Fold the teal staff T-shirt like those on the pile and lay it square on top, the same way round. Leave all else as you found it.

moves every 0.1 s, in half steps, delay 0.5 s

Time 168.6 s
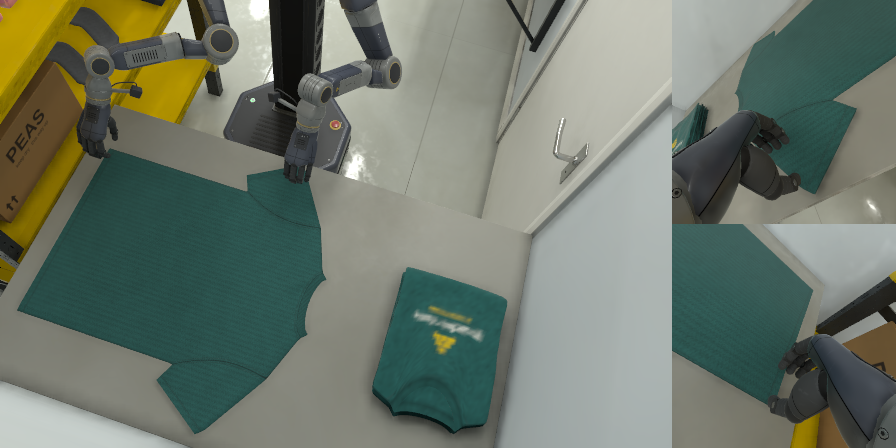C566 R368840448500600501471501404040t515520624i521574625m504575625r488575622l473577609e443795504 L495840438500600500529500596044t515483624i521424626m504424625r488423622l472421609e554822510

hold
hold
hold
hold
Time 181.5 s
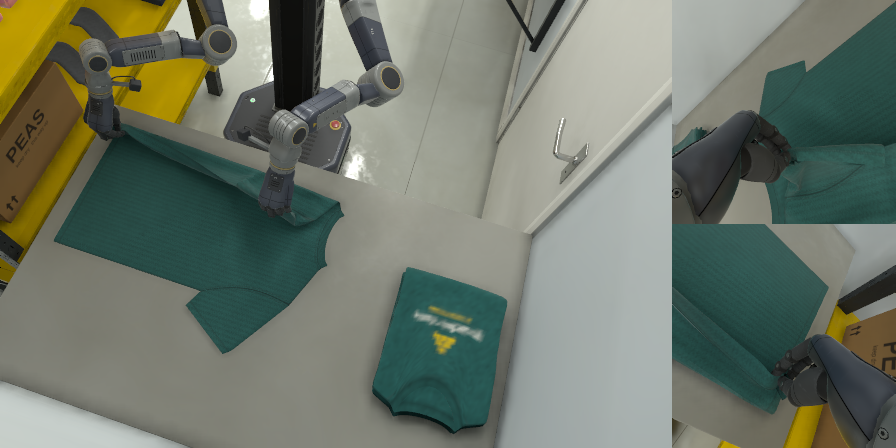C566 R372839462509596527471529409000t513549621i526554625m503558626r488550622l472552609e441795503 L481823398504599514530485594000t514451620i519440626m503445625r488450622l472448609e544783468

R498510499503500499500 L497540492
R500508500503500499500 L499536497
R500508500503500499500 L500530500
L501516503
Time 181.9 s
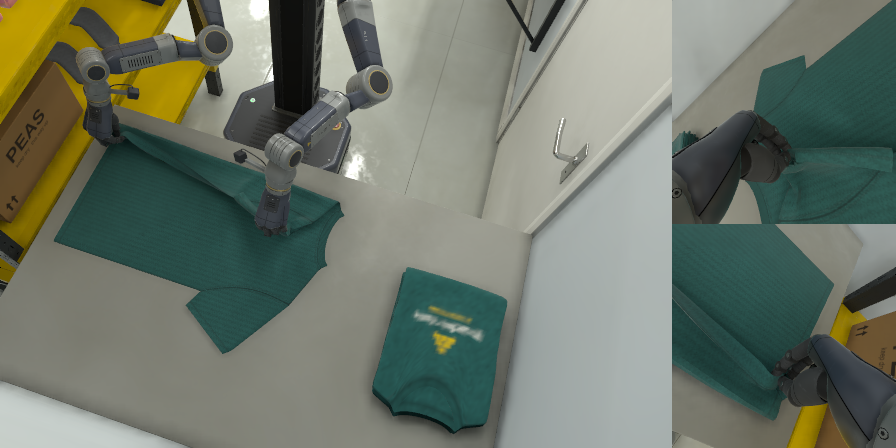C566 R371842460509595530471532410000t513549621i526554625m503558626r488550622l472552609e439795503 L480835392504599514530485594000t514451620i519440626m503445625r488450622l472448609e539785467

L501504503
hold
hold
hold
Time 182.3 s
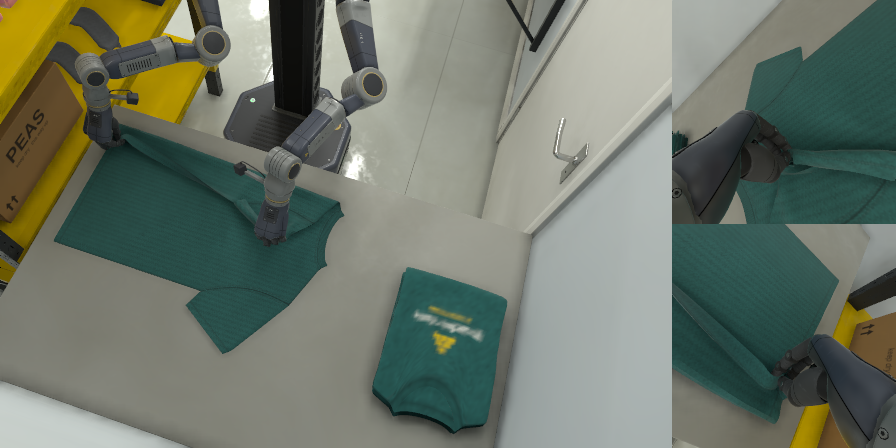C566 R371844459510594532472534410000t513549621i526554625m503558626r488550622l472552609e438795503 L479843390504599514529486594000t514451620i519440626m503445625r488450622l472448609e537788468

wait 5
L502476505
L502454510
L503440517
L505432522
L510426533e528478497
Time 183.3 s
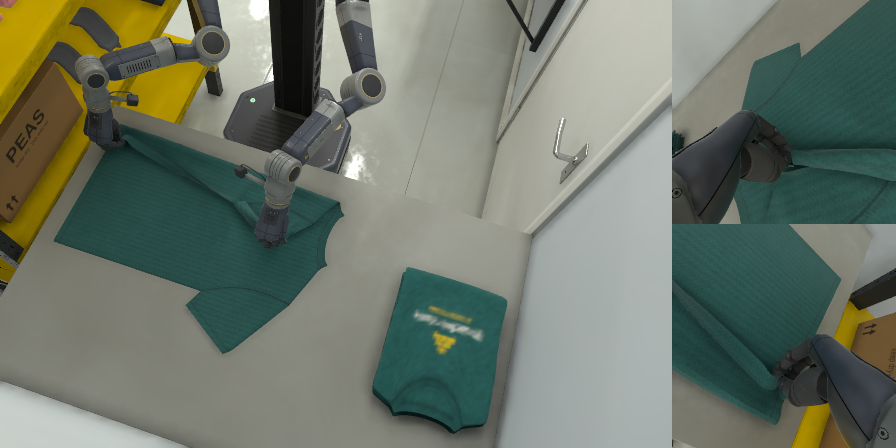C566 R371844459510594532472534410000t513549621i526554625m503558626r488550622l472552609e437795503 L479844390504599513529486595000t514451620i519440626m503445625r488450622l472448609e537788468

L514424543e536476498
L518426554
L520432564
L521442571
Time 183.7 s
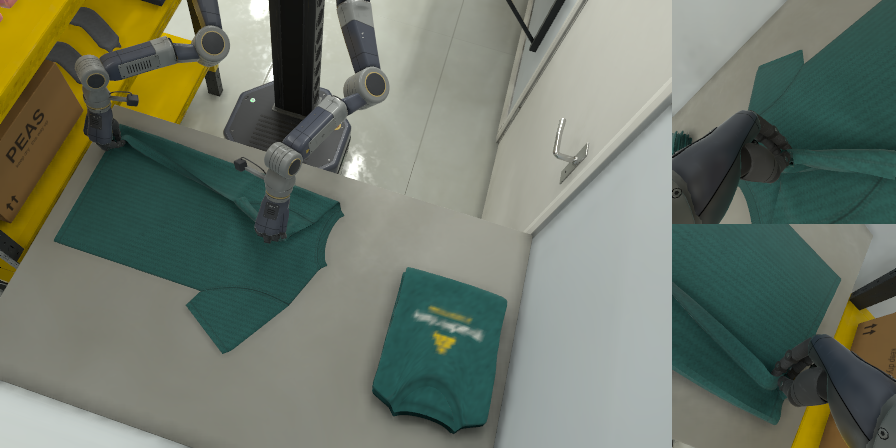C566 R371844459510594532472534410000t513549621i526554625m503558626r488550622l472552609e437795503 L480832393504599513529486595000t514451620i519440626m503445625r488450622l472448609e541786468

L521452575
L521468575e537502516
L521480571e534504517
L519494561e527510518
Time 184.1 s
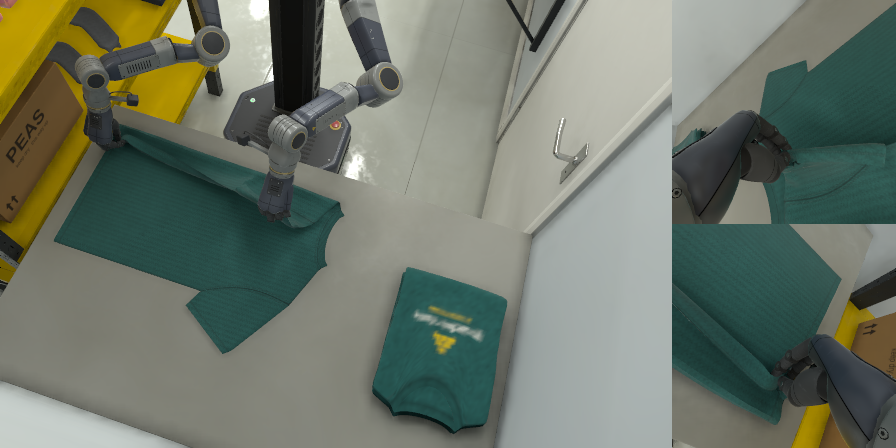C566 R371844459510594533472534410000t513549621i526554625m503558626r488550622l472552609e437796503 L484816404504599513529487595000t514451620i519440626m503445625r488450622l472448609e550783469

L514502548
L502508514503500499500
L493512482
L488516464505500498500
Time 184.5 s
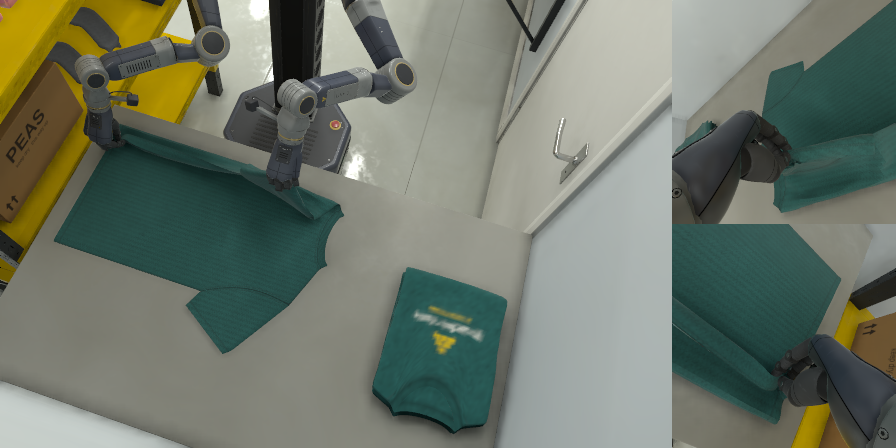C566 R371844459510594532472534410000t513549621i526554625m503558626r488550622l472552609e437796503 L488809418504599512529487595000t514451620i519440626m503445625r488450622l472448609e559784473

R499500502 L486520459505500498500
L485526456504500500500
L485532454504500500500
L485540454505500498500
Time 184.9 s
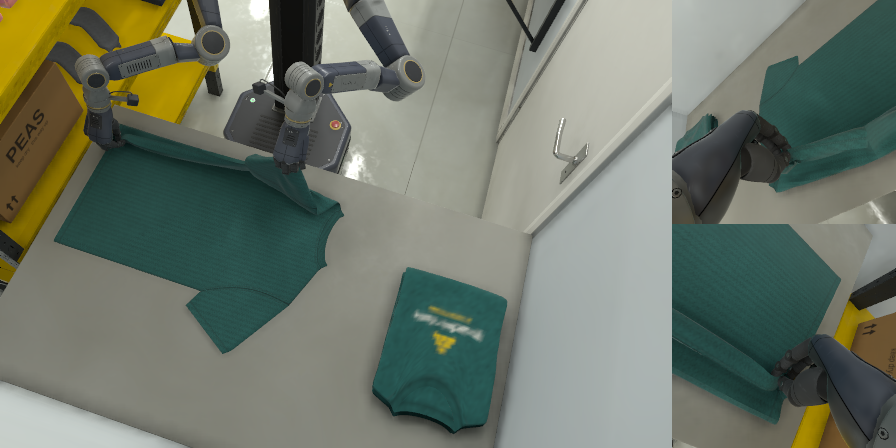C566 R371844459510594532472534410000t513549621i526554625m503558626r488550622l472552609e437795503 L490810424504599513529486595000t514451620i519440626m503445625r488450622l472448609e560785474

L485546456506500496500
L486552459508500497500e461494485
L487554461507500499500
L489554466507500499500
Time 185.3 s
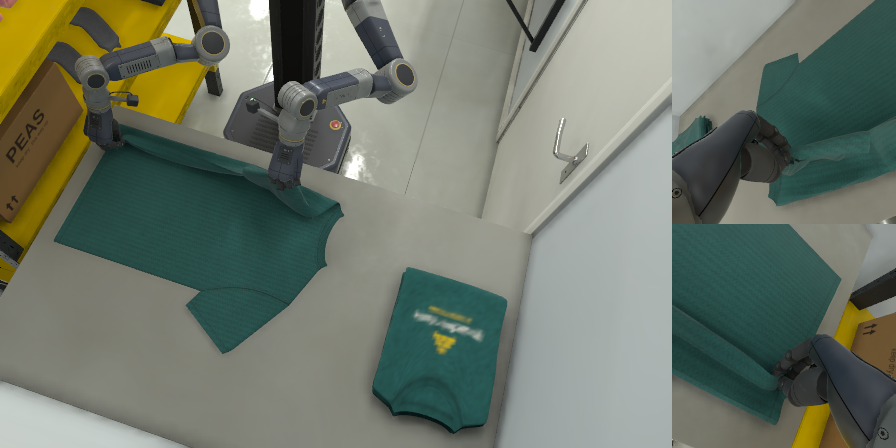C566 R371844459510594532472534410000t513549621i526554625m503558626r488550622l472552609e437795503 L487816413506598518529481594000t514451620i519440626m503445625r488450622l472448609e554784471

L490556474508500497500
L493552482506500496500
L495548487505500498500
L497542492505500498500
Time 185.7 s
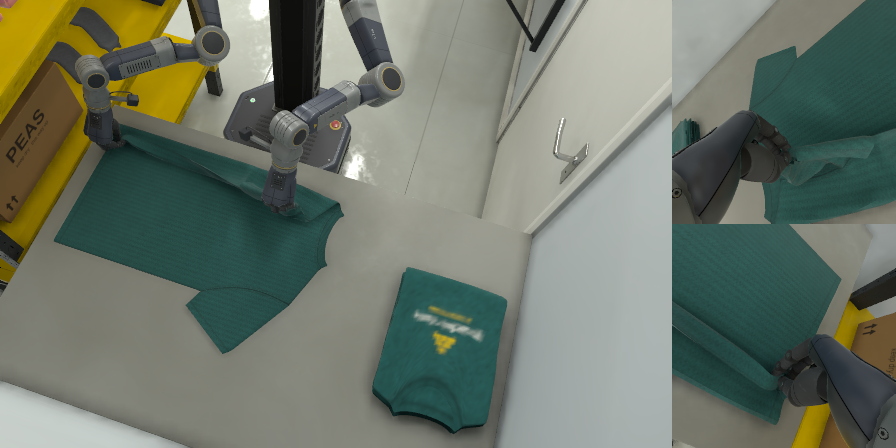C566 R371845459510594532472534410000t513549621i526554625m503558626r488550622l472552609e437796503 L484828403508597525529474592000t514451620i519440626m503445625r488450622l472448609e545784468

L498534495505500498500
L498518499
hold
L501498503
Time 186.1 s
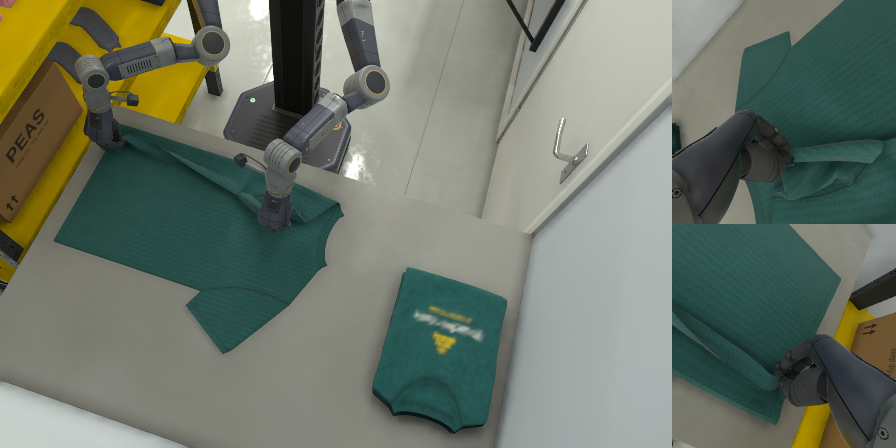C566 R371845459510594532472534410000t513549621i526554625m503558626r488550622l472552609e437796503 L482838399510595530528468591000t514451620i519440626m503445625r488450622l472448609e536785466

hold
hold
R502494505497500501500 L500478500493500501500
R502486510493500501500 L500456500488500503500
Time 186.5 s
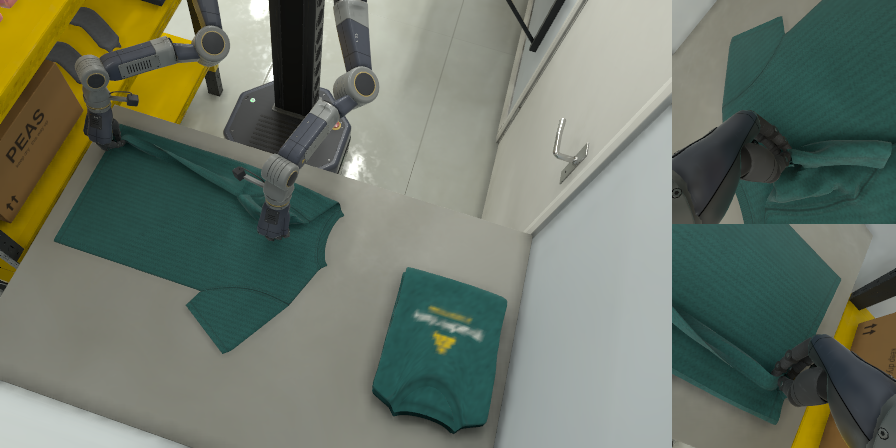C566 R371845459510594532472534410000t513549621i526554625m503558626r488550622l472552609e437795503 L481844398511594533528465589000t514450620i519440626m503445625r488450622l472448609e532785466

R504482515490500502500 L500440504487500505500e531488499
R506482516489500504500 L502434510487500505500e533486499
R505482518489500504500 L506430520487500505500e537490501
R504482519490498502500 L510428533488500503500e543492506
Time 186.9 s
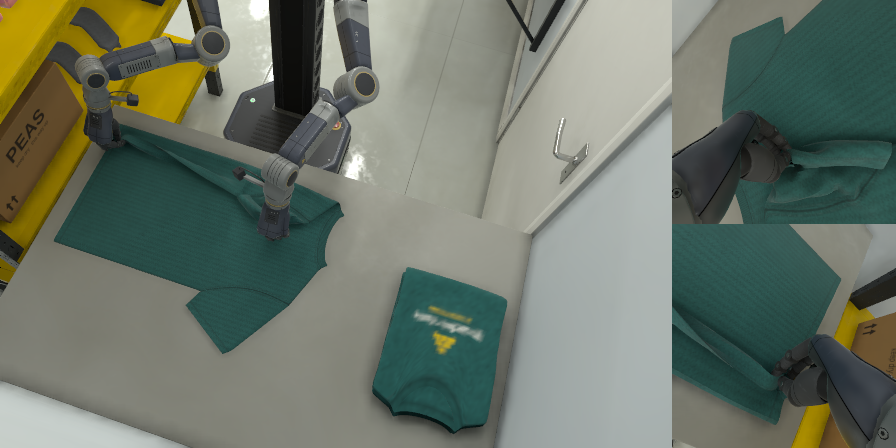C566 R371844460510595531472533410000t513549621i526554625m503558626r488550622l472552609e438796503 L481841397510595530528469591000t514450620i519440626m503445625r488450622l472448609e534785466

R505482522490500502500e518500504 L513426545488500503500
R507480523489500504500 L516426557489500504500
R508482527488500503500 L521432571489500504500
R509484530488500503500 L524438579489500504500
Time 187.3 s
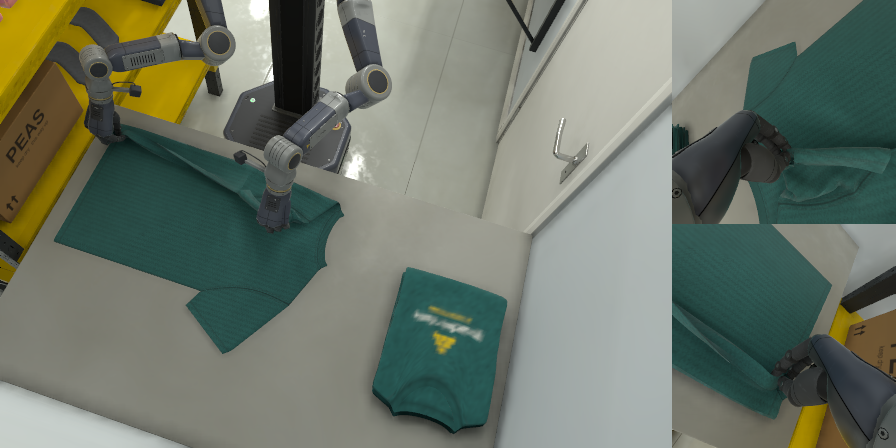C566 R372840463507597523471524407000t513549621i526554625m503558626r488550622l472552609e442797505 L482827400506598520529479593000t514450620i519440626m503445625r488450622l472448609e543783467

R509488530488500503500 L525448588492500503500e548506526
R508492532489500504500 L527460593493500501500e547506527
R510494533490500502500 L529474598495500502500e544514533
R510498533493500501500 L529486598495500502500e538520537
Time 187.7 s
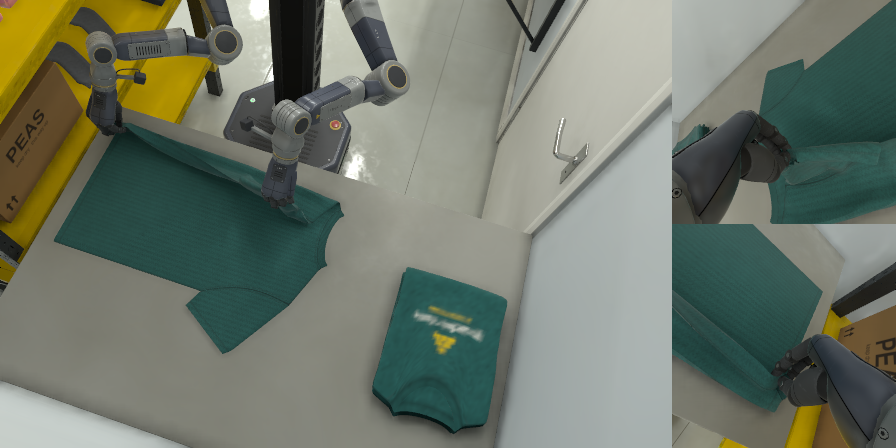C566 R374836468505599515471515406000t513549621i526554625m503558626r488550622l472552609e446798507 L486812412503599510530490595000t514450620i519440626m503445625r488450622l472448609e554783471

R509502530493500501500 L528498595e538526539
R509504528493500501500 L527510593498500499500e532528541
R508506527495500502500 L525520588500500500500e529530543
R506508525 L522526578500500500500
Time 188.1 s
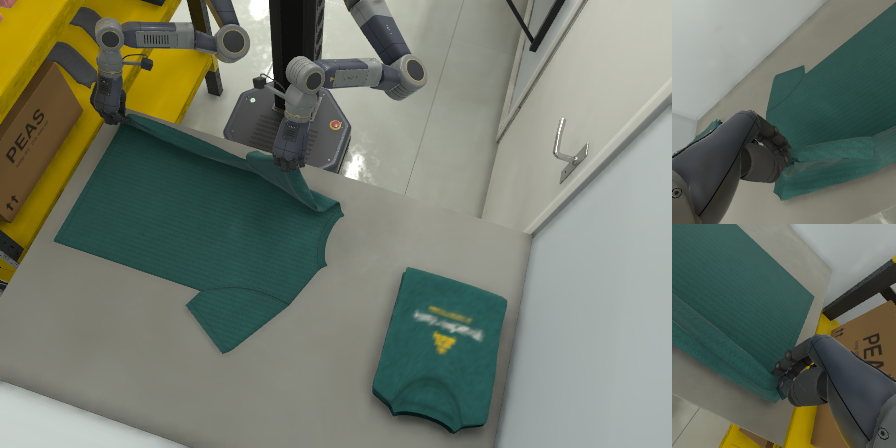C566 R376834474502600506470507405000t513549621i526554625m503558626r488550622l472552609e451801510 L492804432501600503529497596000t514451620i519440626m503445625r488450622l472448609e565786478

R505510522497500501500 L518532567500502500500
R503510519496500500500 L516534557500502500500
R503510517 L513534550500500500500
R502508514 L511530540
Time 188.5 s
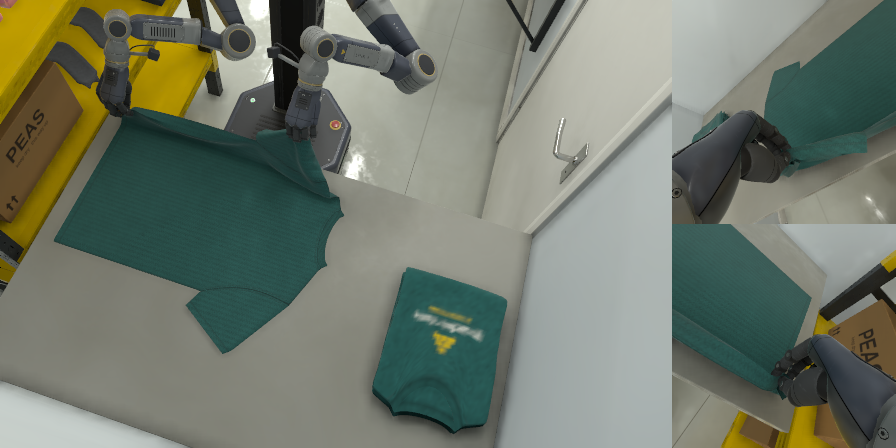C566 R377835479501600502470502405000t513549621i526554625m503558626r488550622l472552609e454804514 L497806450500600501529499596000t514451620i519440626m503445625r488450622l472448609e573792487

R500504509 L505516522
L500504509
hold
hold
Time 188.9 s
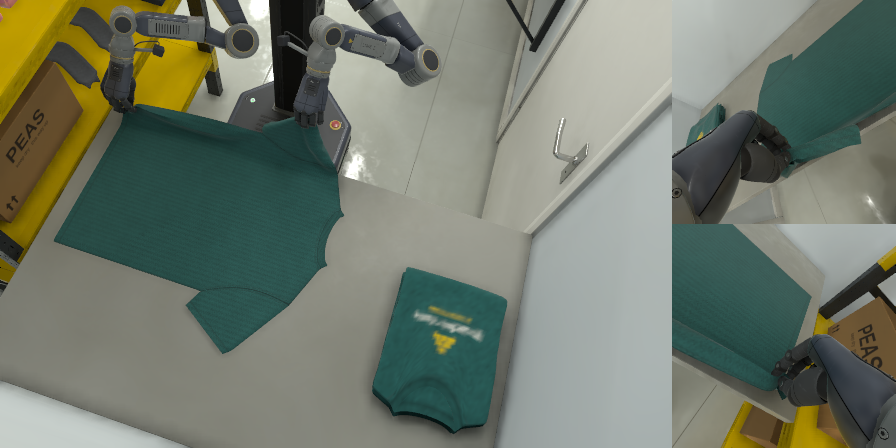C566 R379838483500600500470500405000t513549621i526554625m503558626r488550622l472552609e455806517 L501814462500600500530500595000t514451620i519440626m503445625r488450622l472448609e577800499

hold
hold
hold
hold
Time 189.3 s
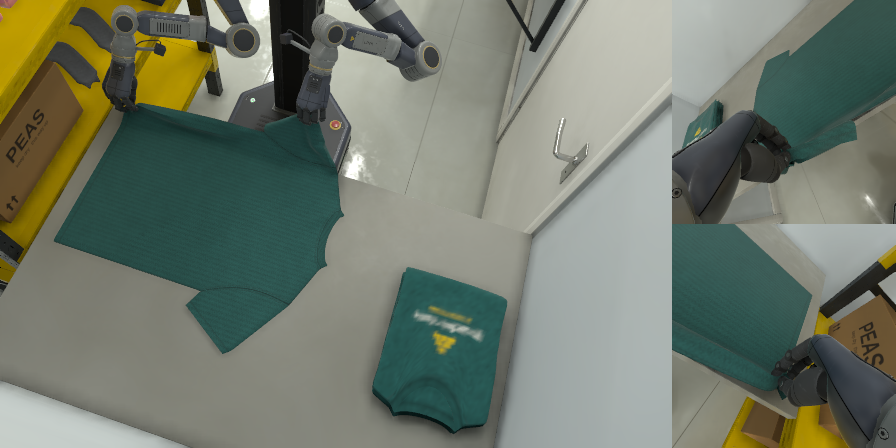C566 R379838484500600500470500405000t513549621i526554625m503558626r488550622l472552609e456806518 L502816465500600500530500595000t514451620i519440626m503445625r488450622l472448609e578802503

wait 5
R499496497 L496490489501500498500
R496494494504500500500 L492480474503500499500
R495494491507500499500 L489476466505500498500e486474452
R494494489508500497500 L486476463507500499500e485468450
R495492487508500497500 L484476458507500499500
R495492487508500497500 L484478451508500497500
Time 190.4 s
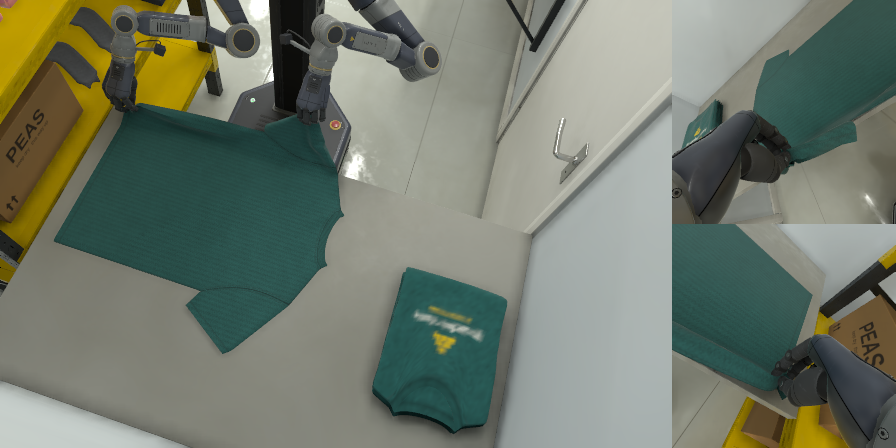C566 R379838484500600500470500405000t513549621i526554625m503558626r488550622l472552609e456806518 L502816465500600500530500595000t514451620i519440626m503445625r488450622l472448609e577801501

R494492484508500497500 L482480446508500497500
R492494483510500498500 L481484444508500497500
R493494482511500496500e486480478 L479490438510500498500
R493494482511500496500 L478494436510500498500
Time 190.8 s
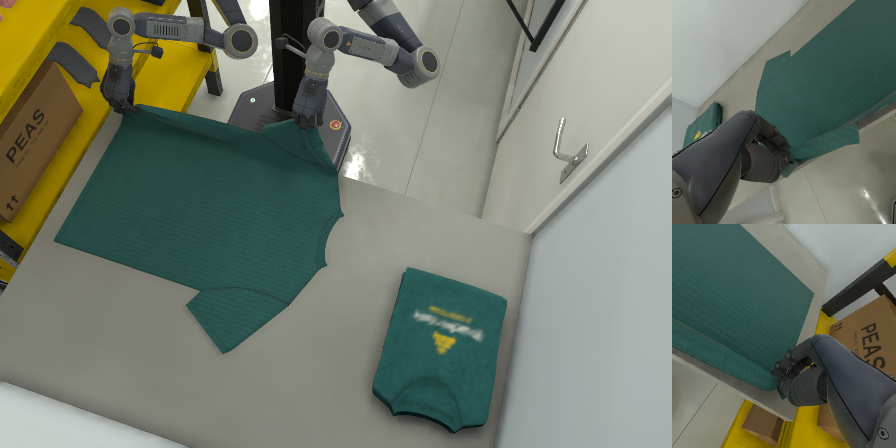C566 R378837481502600506470506405000t513549621i526554625m503558626r488550622l472552609e453804515 L499811457502600505530495595000t514451620i519440626m503445625r488450622l472448609e574795490

R494498480511500496500 L477502433511500496500
R492500479512500497500 L478508431511500496500e463472464
R492500479512500497500 L480516432511500496500e462474468
R492502479513500495500 L479524434512500497500e457480470
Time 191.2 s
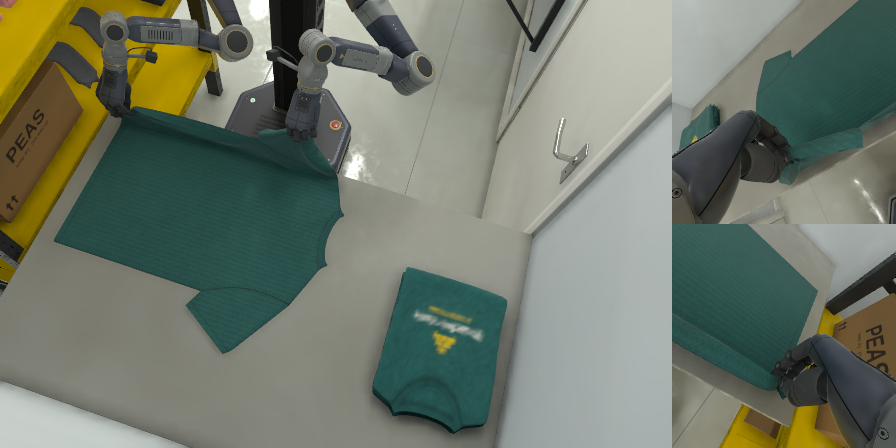C566 R377835477505599514470515406000t513549621i526554625m503558626r488550622l472552609e450801510 L495807442504599514530486594000t514451620i519440626m503445625r488450622l472448609e567789481

R492506479513500495500 L479530438512500497500
R492506479512500497500 L482536442511498496500
R493508482512500497500 L483540444511500496500
R493510482512500497500 L483544449511500496500
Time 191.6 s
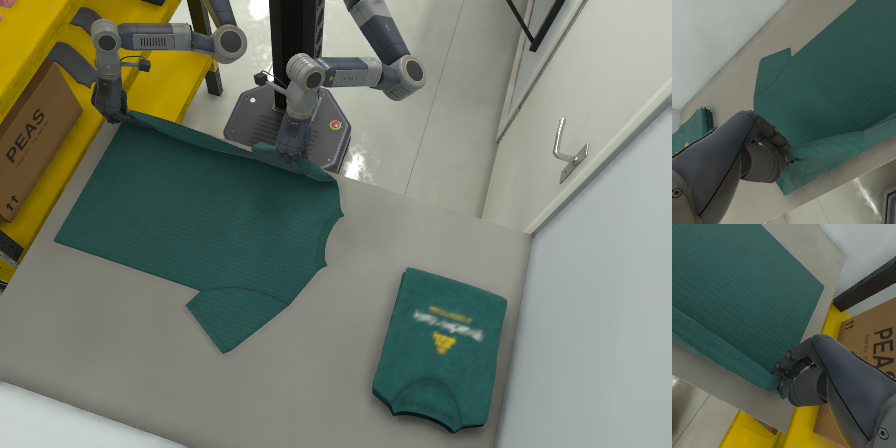C566 R375835473507597522471523407000t513549621i526554625m503558626r488550622l472552609e446798507 L491808429507597521529477593000t514450620i519440626m503445625r488450622l472448609e559783473

R492510483511500496500 L485546454508500497500
R493512486510500498500 L487548459506500496500
R495512487509500500500 L489548465506500496500
R495512487507500499500 L491548470505500498500
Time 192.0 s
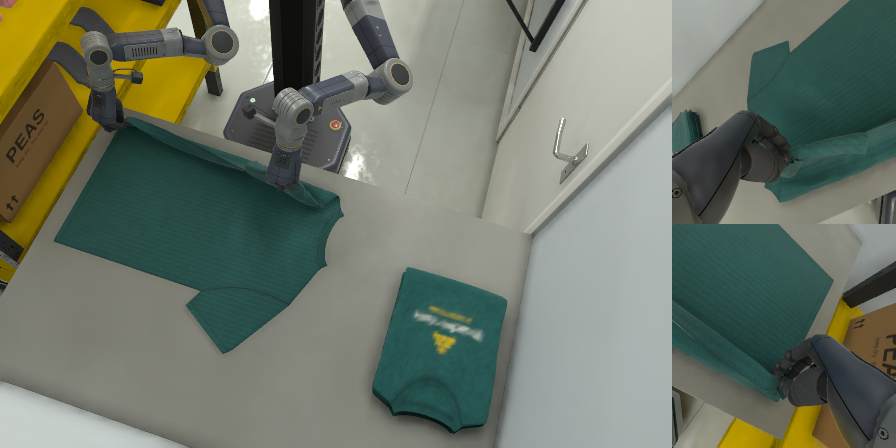C566 R374837468510594532472534410000t513549621i526554625m503558626r488550622l472552609e441795503 L487816415510594532528467590000t514450620i519440626m503445625r488450622l472448609e548780467

R497512488506500496500 L494548475504500500500
R496510489505500498500 L494546480503500499500
R497510492505500498500 L495542487503500497500
R497510492 L496540489
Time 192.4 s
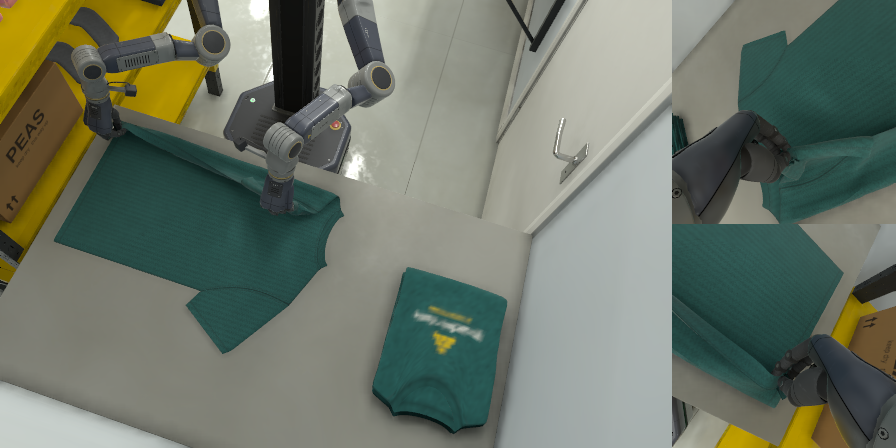C566 R372839464512591541473542414000t513549621i526554625m503558626r488550622l472552609e436794502 L484826405512591539527459587000t514450620i519440626m503445625r488450622l472448609e537779464

R496510494503500499500 L497536492503500499500
R498508495503500499500 L500530496
R501504498 L500516500
hold
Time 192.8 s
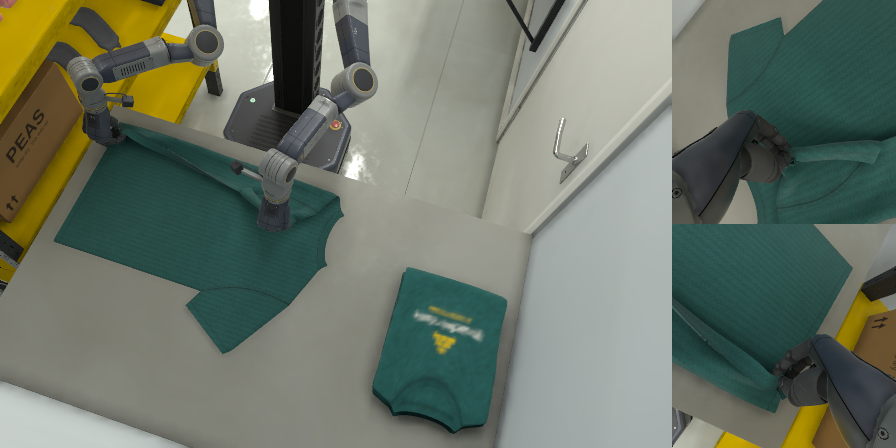C566 R371842461514588545474547416000t513549621i526554625m503558626r488550622l472552609e433793500 L482837399513589543527455585000t514450620i519440626m503445625r488450622l472448609e527779464

hold
R501500503
hold
hold
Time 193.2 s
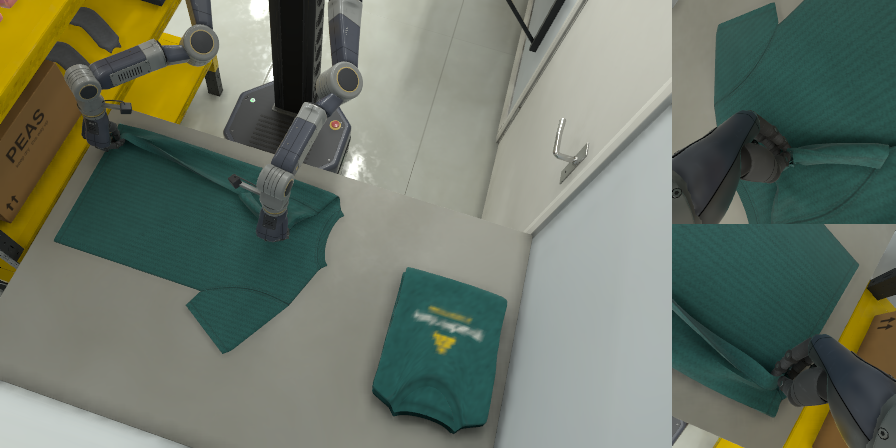C566 R371844460515587547474550417000t513549621i526554625m503558626r488550622l472552609e431792500 L481845397514588545527453584000t514450620i519440626m503445625r488450622l472448609e521779464

hold
hold
hold
R499498497
